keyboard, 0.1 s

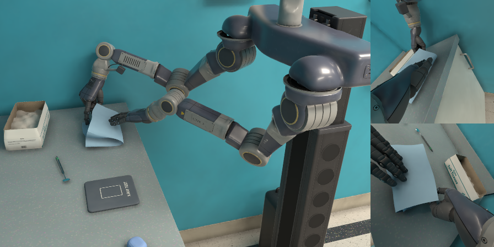R -326 683 1381, 11 99 13, -63 17 -76, 0, tips 33 78 94, 29 111 121, 5 40 64, -10 38 59, -22 38 55. L -164 701 1249, -21 97 13, 83 25 -51, 30, tips 56 -104 74, 27 -144 97, 4 -153 102, -18 -144 98, -39 -121 88. Camera 1584, 1 46 89, 100 -1 0

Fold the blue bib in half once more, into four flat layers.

L> a11 f8 s2 e2 j1 x1
